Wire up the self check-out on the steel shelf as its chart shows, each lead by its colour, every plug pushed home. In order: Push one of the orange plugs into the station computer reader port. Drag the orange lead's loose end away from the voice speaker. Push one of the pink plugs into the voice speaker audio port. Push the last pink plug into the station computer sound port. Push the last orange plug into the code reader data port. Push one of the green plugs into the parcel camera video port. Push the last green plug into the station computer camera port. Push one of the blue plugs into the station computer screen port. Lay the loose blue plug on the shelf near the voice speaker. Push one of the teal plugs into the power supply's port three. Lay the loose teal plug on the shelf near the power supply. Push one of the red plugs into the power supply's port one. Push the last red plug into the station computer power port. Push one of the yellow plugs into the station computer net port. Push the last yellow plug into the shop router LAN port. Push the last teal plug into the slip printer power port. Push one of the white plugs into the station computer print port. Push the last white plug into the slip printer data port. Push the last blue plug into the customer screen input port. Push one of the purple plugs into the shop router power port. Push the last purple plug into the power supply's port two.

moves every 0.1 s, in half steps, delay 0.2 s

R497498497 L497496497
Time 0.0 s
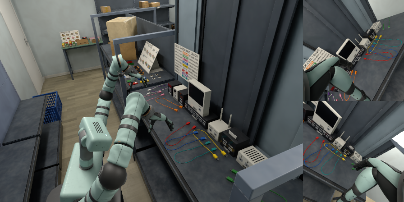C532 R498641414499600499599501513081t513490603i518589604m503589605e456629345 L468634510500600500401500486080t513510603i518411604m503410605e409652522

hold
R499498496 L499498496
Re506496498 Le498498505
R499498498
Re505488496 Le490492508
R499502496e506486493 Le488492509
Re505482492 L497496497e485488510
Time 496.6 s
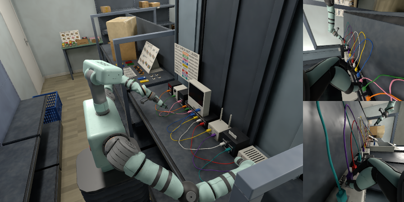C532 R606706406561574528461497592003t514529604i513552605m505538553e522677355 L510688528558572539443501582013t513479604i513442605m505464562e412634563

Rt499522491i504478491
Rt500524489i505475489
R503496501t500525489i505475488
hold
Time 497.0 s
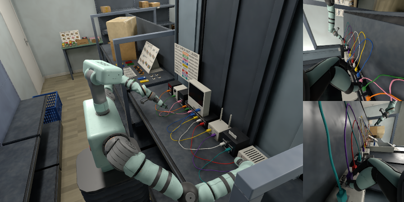C532 R606706406561574528461497592003t514529604i513552605m505538553e522677355 L510688528557572539443501582013t513479604i513442605m505464562e412634563

R510498503499500498500
R517498504
R519498506502498499500
R519500506
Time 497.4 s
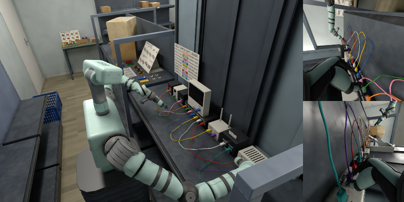C532 R607706407561574528461497592003t514530604i513552605m505538553e523676356 L510688528558572540443501582013t513479604i513442605m505464562e412634563

Rt501525488i504476489
hold
hold
hold
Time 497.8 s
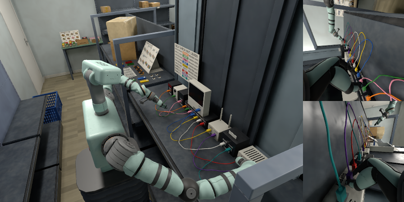C532 R608706407561574529460497592002t516530604i514552605m505538553e524675358 L509688528558571540443501582013t513479604i513442605m505464562e412634563

R508502503500500500500t499518492i501480492
R504502500t499506498i500493498
R504502500t500499500i501500500
Rt501499500i502501500
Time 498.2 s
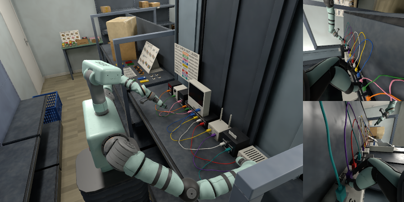C532 R608706407561574529460497591002t516530604i513552605m505538553e524675358 L509688528558572540443501582013t513479604i513442605m505464562e412634563

R503500501t500498500i501502500
Rt500498500i501502500
Rt500496500i501504500
hold
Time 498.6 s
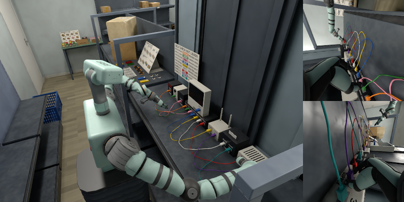C532 R609707407561574529460497591006t517528604i515555605m505538553e524675358 L511688529557572539443501582013t513479604i513442605m505464562e412634563

R492494497t499495500i500501500m500499502
R488492496t497496500i498500500m500499505
R483484494
R475476490499502498500t497498500i498500500m500500505
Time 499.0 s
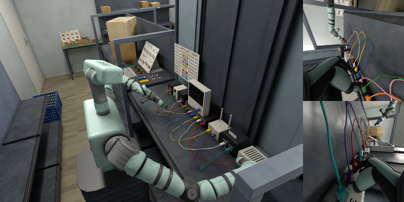C532 R608706407561574529460497592011t517524604i516558605m505537554e523676356 L510688529557572539443501582013t513479604i513442605m505464562e412634563

R464464490497504499500m500500505
R460454490497506499500i499500500
R462458491497506499500m500500502
R472470494497504499500m500500501
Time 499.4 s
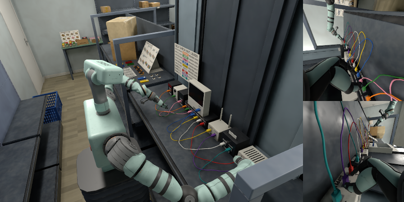C532 R602700405562574526462499593013t514521604i514558605m505537560e518677347 L510688528557572539443501582013t513479604i513442605m505464562e412634563

R486484497m500500501
hold
hold
hold
